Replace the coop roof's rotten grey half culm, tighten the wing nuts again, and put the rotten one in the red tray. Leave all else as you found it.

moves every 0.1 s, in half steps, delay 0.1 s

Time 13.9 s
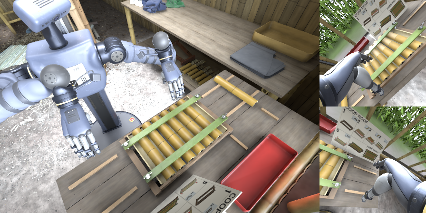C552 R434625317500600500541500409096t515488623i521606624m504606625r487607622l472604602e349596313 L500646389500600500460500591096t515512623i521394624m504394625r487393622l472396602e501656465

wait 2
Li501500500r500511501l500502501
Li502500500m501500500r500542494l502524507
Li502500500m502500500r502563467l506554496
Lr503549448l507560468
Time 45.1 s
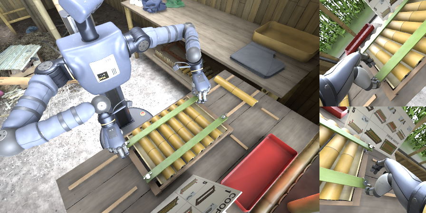C552 R448671328501600500537500407049t514511624i523576626m506575625r490540566l478539559e367620311 L537671397500600500465500594049t515489624i524425626m506425625r490460566l478461559e532633499

R501504531500518502500t501516499i500496499m500497499r500500499l500500499 L504504528500522502500t501483498i500503499m500503498r500500499l501500499
R500502516t500505500i500495500m500496500r500501500l501500500 L503502524500522500500t500496500i500504500m500505500r500500501l501500501
Rt500505500i500495500 L502502516500518500500t499496500m500504500
Rt500503500i500497500r500500501l500500501 Lt499497501m500503501l500500501
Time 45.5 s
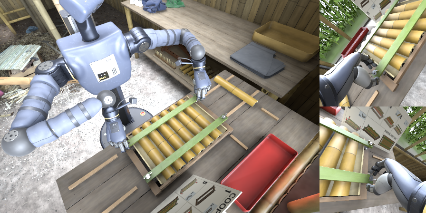C552 R448672333500600500528500404035t515520624i523570625m506570625r490540565l479539559e375621312 L538672402500600500480500598035t516480624i524430625m506430625r490460566l479461559e526644502

L500500502t500496500i500501500
Lt500495500r500500499
Rt501513497i499493498m500493498r500500498l500500498 Lt501489497i500506498m500506498r500500498l500500499
Rt500504500i500496500m500495500r499500500l501500500 Lt500495500i500505500m500505500r500500499l500500499
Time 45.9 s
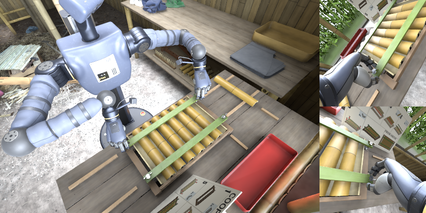C552 R448672333500600500528500404029t515524624i523568625m506568625r490540566l478539560e375621312 L538672402500600500482500598028t515475624i524432625m506432625r490460566l479461560e526645503

Rt499502501i501497501m500496501r500500501 Lt500497500m500504500l501500500
Rt499499501i501499501m500497501r500500501l500500501 Lt499500501i500502501m500503501r500500501l500500501
Rt500503500i500496500m500495500 Lt500498500i500505500m500505500
Rt500504500i500494500m500494500 Lt500497500i500505500m500505500
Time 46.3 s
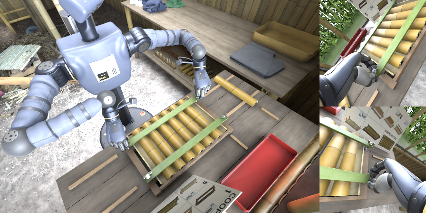C552 R448672333500600500528500404018t515529624i524563625m506562626r490540566l479539560e375621312 L538672402500600500482500598017t515470624i524437626m506438625r490460566l479461560e526645503

Rt500504500m500495500 Lt500496500i500506500m500505500
R500500500t500504501i500500499m500500499 Li500501500m500499500
Rt500501500i499498499m500498499 Lt500501500i500502499m500501499
Rt500505499i499495499m500496499r500500499l501500499 Lt500496499i499504498m500504498r500500499l500500499
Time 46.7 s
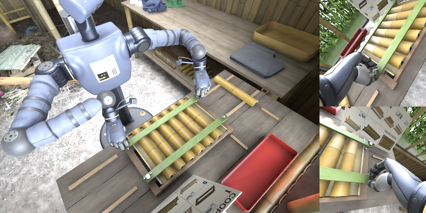C552 R448672333500600500528500404012t515532625i524560625m506559625r490540566l478539560e375621312 L538672402500600500482500598012t515468624i524440626m506440626r490460566l478461560e526645502

Rt501508497i499493499m500493498r500500497l501500497 Lt500493498i499506498m500506498r500500497l501500497
Rt501511496i499492498 Lt501492498i499506498
Rr500500497l501500497 Lr500500497l501499497
Ri499494498r500500497 Lr500500497l501500497
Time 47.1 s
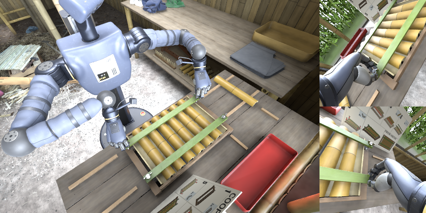C552 R448672333500600500528500404010t515533624i524558626m507557626r490540564l479539557e375621312 L538672402500600500482500598010t516467624i524441625m506442625r490460564l479461557e526645502

Rr500500497l500500498 Lt500491497i499506498m500505498r500500497l500500498
Rm499494497r500500497l500500498 Lr500500497l500500498
R500500502500490500500 L498500502500492500500t500495499i499505499m500504499r500500497l500500498
R498500502500464500500t502510497r500501497l500501498 L498500500500468500500l500499498
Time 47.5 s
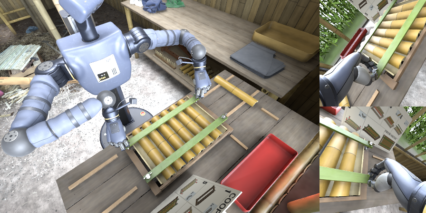C552 R448672333500600500529500404009t515533624i524558626m506557625r490540560l479539554e375621312 L538672402500600500481500598009t516466624i524441625m507442625r490460560l479460554e526645502

R498500500500442500500 L498500500500450500500t500494498m499504498r500499498l500499498
R498500500500432498500t501508498i498495498m500496498l500501498e425490503 L498498500500442500500t501493497m499505497
R498498500500430498500t499509498i498494498r500501498 L498500502500440500500t502491497i498505498m499506497l500499499
R498498500500430500500t499510497l500501499 L498500500502440500500m500507497r499499499l500499499
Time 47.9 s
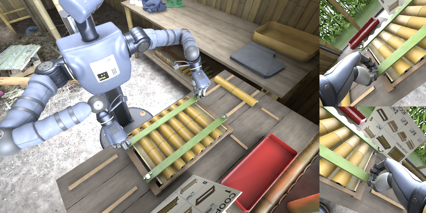C552 R448672333500600500565500424009t517533624i524559626m506556625r490541558l479540552e363620311 L538672402499600500448500585009t514466623i524442626m506441625r491460558l479459552e526644502

R498500500500436500500i499493498r499501499l500501499 L498498500502446500500t502493498i499505498m500506497
R498500500502450498500t498509497r499502499 L500498502500458498500t503492498r500499499
R498498500502464498500 L500500502500470500500r500498499e516476480
R498500500500470500500 L500498502500474500500t502495499i499503499m500505498
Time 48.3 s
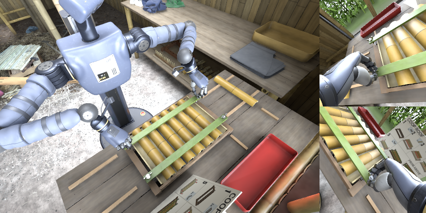C552 R448672333500600500591500458009t517534624i524559626m506557625r490542556l478542551e351620313 L538672402500600500421500561009t515467623i524442625m506442625r490459557l478458551e532630498

R500500500500470500500 L500498502500474500500i499504499
R498498500500470500500 L498500502500464500500
R498496500500472500500t499507498i499494498m500496499 L498500500500452500500
R500492500500478500500 L498498498502454500500
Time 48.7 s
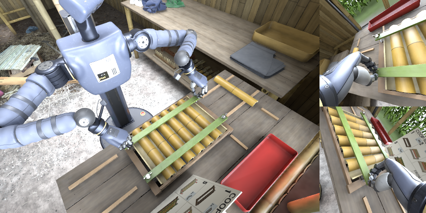C552 R448672333500600499598500481009t515534624i524558626m506557625r490543556l478542551e347619314 L538672402500600499407500536010t516467624i524442626m507443625r490457556l478458551e534645488

R498484500500486500500t500508498m500495498 L498496498502464500500t501492498i499505498e510530446
R498480500500492500500t500509497i498494498e496484501 L498490500500474500500t501491497i499505498e511502467
R498478500 L498484500500484500500t501490497i498506498e509494477
R498484500 L500482500t501493498i499504499m500503499e507490486
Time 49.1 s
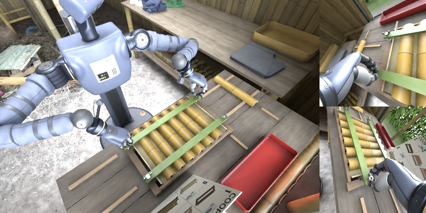C552 R448669333500600499599500488009t515534624i524558626m506557625r490543556l478542551e346618314 L538671402500600500401500517009t516467624i524442625m506443625r490457556l478458551e536648481

L500482500t501494499e509480494
L500486500e506484499
L500492500500500500500e502494500
Le502494500
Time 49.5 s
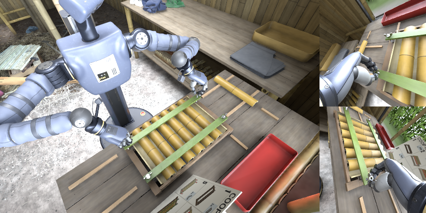C552 R448667333500600499599500488009t515534624i524558626m506557625r490543556l478542551e346616314 L538667402500600500401500515010t516467624i524442626m507443625r490457556l478458551e537645479

hold
hold
R484492491500512500500 L517492494500506500500e502482508
R463488480500526500500 L538488485500514500500e504466518
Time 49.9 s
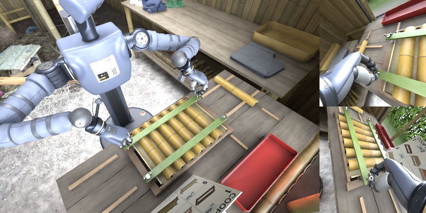C552 R448667333500600500599500487009t515534624i524558626m506557625r490543556l478542551e346616314 L538667402500600500401500516010t516467624i524442626m507443625r490457556l478458551e538645479

R439504467500542500500 L564490475500522500500e503464522
R425532459500552500500 L585496467500528500500
R432564464500558500500 L600506461500534500500t500492497
R451582474500558500500 L605518458498536500500t500490497i498505498m499504498
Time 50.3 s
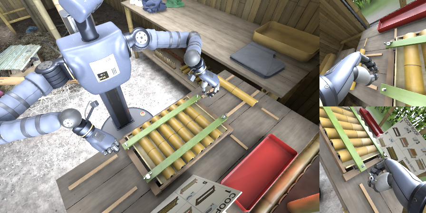C552 R434671325500600500590499456009t515534624i524558626m506557625r490543556l478542551e335617319 L553666396500600501405499533010t516467624i524442626m507443625r490457556l478458551e538639482

R474576485500546500500 L606532460498536498500e498522490
R488560494500532502500 L600544461498536498500i499506498e500528480
R496542499500516502500 L585560467498536498500
R498530500 L564570475498532498500
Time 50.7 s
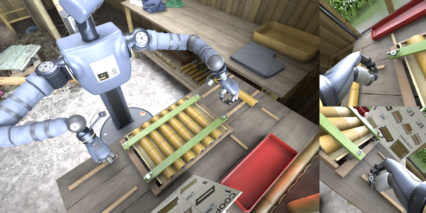C552 R429685323500600500572500431009t515534624i524558626m506557625r490543556l478542551e332625320 L575673388499600501418499557009t515467624i524442625m506443625r490457556l478458551e538642479

R500516500 L538566485500524498500
R500504500 L519552494500516498500
L505538497498510498500
L502526500t501492498i499504499
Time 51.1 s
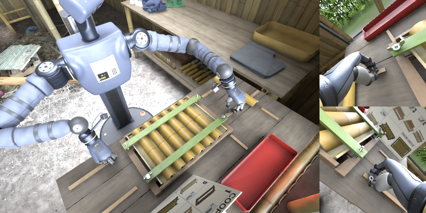C552 R429688323500600500572500431009t515533624i524558626m506557625r490543556l478542551e333627319 L582687385500600500428500570009t515467624i524443625m506443625r490457556l478458551e537647477

L500514500t501494498m500503499
hold
Lt500493498
Lt500492498
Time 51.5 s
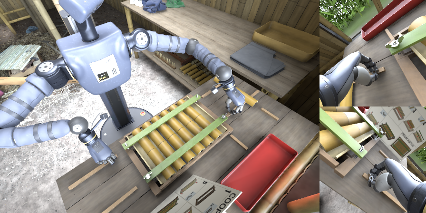C552 R429688323500600500572500431009t515533624i524558626m506557625r490543556l478542551e333627319 L583688385500600500428501570009t515467624i524443626m506443625r490457556l478458551e537647477

Rt500507498i499495498m500497499 Lt500493498
Rt500502500i500498500m500499500 Lt500498500i500501500m500501500
Rt500499500i500501500m500501500 Lt500501500i500499500m500499500
Rt500498500i500502500m500502500 Lt500502500i500498500m500498500
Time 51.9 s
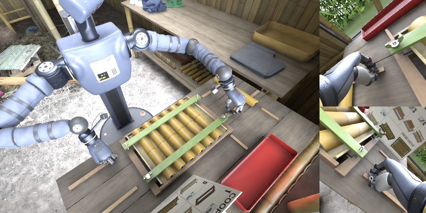C552 R429688323500600500572500431011t515532624i524558626m506557626r490543556l478542551e333627319 L583688385500600500428501570011t515469624i524442626m506443625r490457556l478458551e537647477

Rt500497500i500504500m500504500 Lt500503500i500496500m500496500
Rt500496500i500505500m500504500 Lt500504500i500495500m500495501
Rt500491500i500511500m500512500r500498504l500499504 Lt500509500i500489500m500486501r500501502l500501501
Rt500494500m500510500r500499504l500499503 Lt500506500m501484501r500502506l501502505
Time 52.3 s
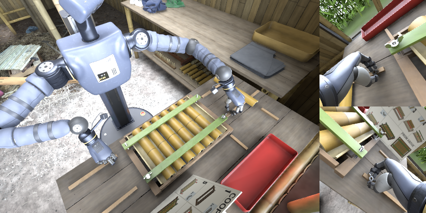C552 R429688323500600500572500431023t515527624i524565626m506564626r490542557l478541552e333627319 L582688385500600500428500570022t515474624i524435626m506438624r490458557l478459551e537647477

Ri500505500r500498507l501498506 Lt500503500m501487501r500501504l500501504
Rl501500503 Lm500498500r500501503l500501503
Rr500501503l500500503 Lm500503500r500500502l500500502
Rr500500502l500500502
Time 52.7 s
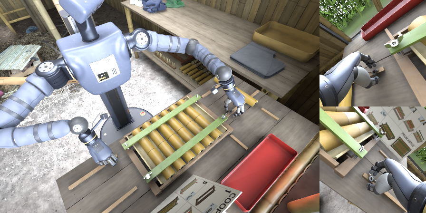C552 R429688323500600500572500431032t514523624i524570626m506571626r490540563l478540557e333627319 L582688385500600500428500570034t515477624i524429626m506427625r490459561l478460556e537647477

Rr500500502 Lr500500502l501500502
Lr500500502
Rl501500501 Lr500500502l500500502
R500496500r500499501 L500498500r500500502
R500482500l501499501 L500484500
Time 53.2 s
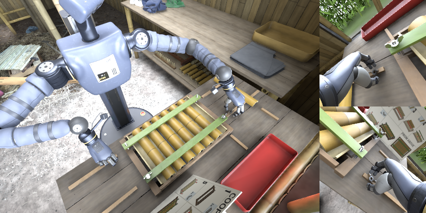C552 R429688323500600500572500431032t514523624i524570626m506571626r490540566l479540559e333627319 L582688385500600500428500570033t515477624i524429626m506429625r490459565l478460559e537647477

R502466500e500478498 L500466500r500501501
R509450496500498500500 L495446497500494500500
R522440489500494500500 L490436490502490500500
R547436473500492500500 L473426471502486500500
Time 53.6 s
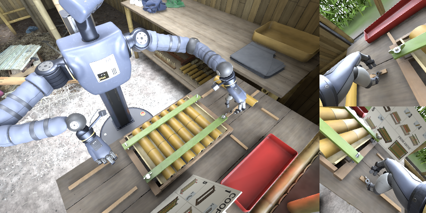C552 R430680322500600500573500431032t514523624i524570626m506571626r490540566l479539560e334623319 L582680384500600500426500568033t515477624i524429626m506429625r490460566l478460559e538646477

R571440459500490500500 L456424452500482500500
R587452452500488500500 L443440439500482500500
R597464447500488500500e585478477 L440462434500484500500
R601472447500488500500e588480480 L448482444500486500500
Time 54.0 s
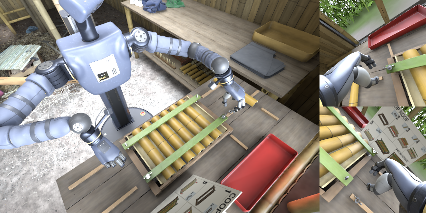C552 R446668313500600500578500437032t514523624i524570626m506571626r490540566l479539560e345618315 L572666374500600500419500558033t515477624i524429626m506429625r490460566l478460559e540646465

R601480447500488498500 L463494461500490500500
R595486450500490498500 L479500480
R588494454498492498500
R569498462498492498500
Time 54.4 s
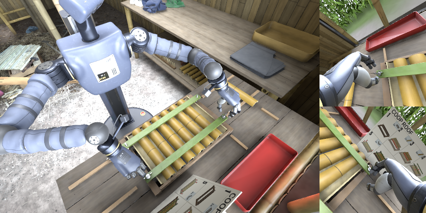C552 R467664302500600501583501444032t514523624i524570626m506571626r490540566l479539560e364616312 L565664367501600500415501553033t515477624i524429626m506429625r490460566l478460559e539649454

R547502473
R524502486500498498500
hold
hold
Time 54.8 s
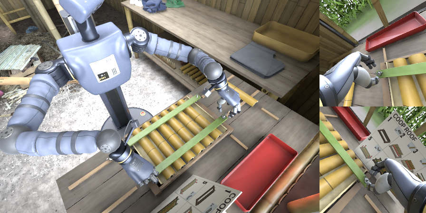C552 R476664297500600500585500447032t514523624i524570626m506571626r490540566l479539560e375617312 L565665367500600500415500553033t515477624i524429626m506429625r490460566l478460559e539649454

hold
hold
R498518498500498500500t501503501i500497500m500496500 L500518500500498502500t500497500i499504499m500503500
R496536499500496500500t501508499i499494499m500495499r500501499l500500499e494510499 L498534502500494502500t501492499i499505499m500503499
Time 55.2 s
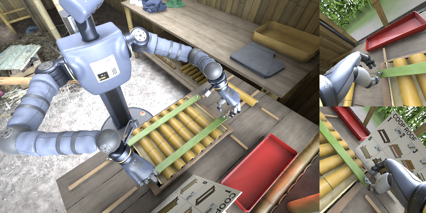C552 R476665298501600500585500447032t514523624i524570626m506571626r490540566l479539560e374617312 L565665367500600500415500553032t515477624i524429626m506429625r490460566l478460559e539649454

R496542499t500503500i500498500m500497500r500501500l500501500 L498540500t500498500i500503500m500502500
R498532500 L500532500t500492498i500504499m500504499r500500499
R498520500i500501500 L500520500t501481494i499510497m500510497r500500497l501500498
Lt500498500i500501500m500501500r500499500l501501500
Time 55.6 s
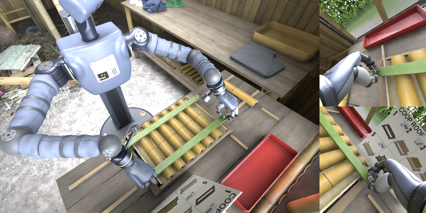C552 R476673297500600500586500448025t515527624i524567626m506567626r490541566l479540560e374620311 L565672367499600500414499551019t515469623i524436624m506434624r490460565l478460559e538651456

Rt500499500l500499500 Lt499509503i500495502m500496502r500500501
Lt499511503i500494502r500500502
Lt500506501l500500501
Li500499500
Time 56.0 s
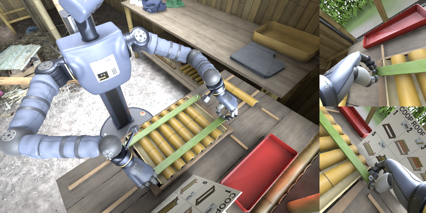C552 R475673297500600500586500448026t515526624i523567625m506567626r490541566l479539560e374620311 L565673367500600500414500551026t515474625i523432626m506434625r490460566l479461559e538651456

Rt500505500i500496500m500494500 Lt500492500i500507500m500504501
Lt500493500i500507500
Rt500505500i500495500m500494500 Lt500494500i500507500m500505500
Rt500504500i500495500m500499499 Lt500494500i500507500m500506500
Rt500504500i500495500 Li500502500m500506500
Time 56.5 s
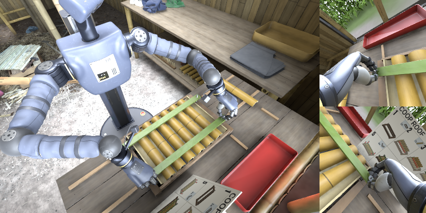C552 R476673297501600500586500448017t515531624i523563625m506563626r490541566l479539560e374620311 L565673367500600500414500551015t515468625i524438626m506437626r490460566l479461560e538651456

Rt500502500i500495500 Lt500500499i500501499m500505500
Rt501505499i500497499m500496499 Lt501489496i499509497m500505497r500500499l500500499
Rt502515495i499492497m500491497r500500497l501501498 Lt502479492i498514495m499509495r500500497l500500497
Rt503525490i498488495m500487495l501500497 Lt503471488i497517494m499513493l501500497
